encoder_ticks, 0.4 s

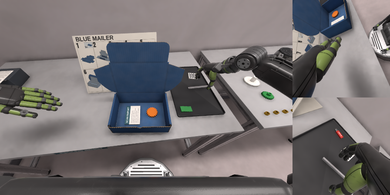R joints 76 68 -73 104 75 -60 20, 517 -309 910, -1 0 -100, 95 31 -1, 72, tips 15 3 125, 24 90 125, 7 91 125, -10 40 66, -21 39 59. L joints 129 104 -105 115 116 -98 -50, 271 415 984, -5 13 -99, -34 93 14, 29, tips 55 -104 74, 27 -143 97, 4 -153 102, -17 -145 98, -40 -122 85. Torso joints 350. Base. Head 0 52. Camera 95 0 1312, 62 0 -79, 0 -100 0
2911,2822,1221,3230,2898,1360,2270,72,15,3,125,24,90,125,7,91,125,-10,40,66,-21,39,59,3519,3235,858,3362,3371,933,1477,29,55,-104,74,27,-143,97,4,-153,102,-17,-145,98,-40,-122,85,350,0,0,2048,2047,2640

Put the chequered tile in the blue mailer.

2944,2668,1177,3028,2774,1344,2428,73,15,2,125,24,90,125,7,91,125,-10,40,66,-21,40,58,3522,3232,862,3359,3375,929,1480,29,55,-104,74,27,-143,97,3,-152,103,-17,-145,98,-40,-122,85,347,0,0,2048,2048,2640
